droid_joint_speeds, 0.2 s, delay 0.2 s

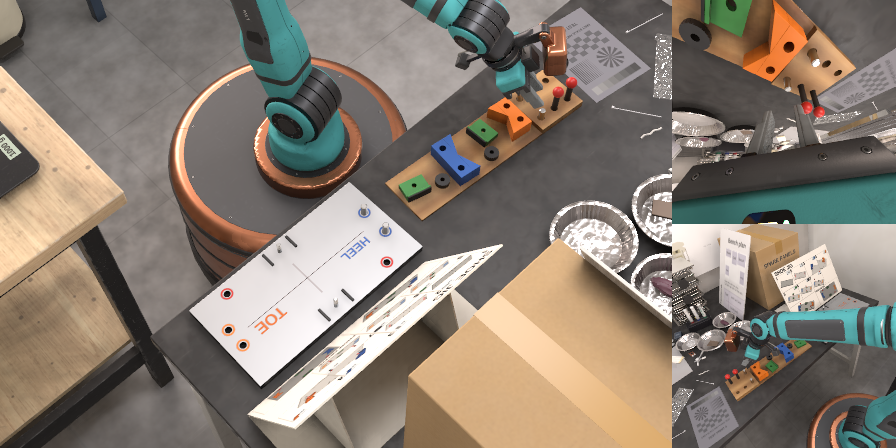R joints -2 -19 127 20 43 -36, 557 70 104, 50 25 -83, -46 89 -1, 28. Camera 861 -1051 1528, -29 42 -86, 85 52 -4

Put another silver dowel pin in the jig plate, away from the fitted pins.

[-0.01, 0.01, 0.02, 0.01, -0.04, -0.01, 0.74]
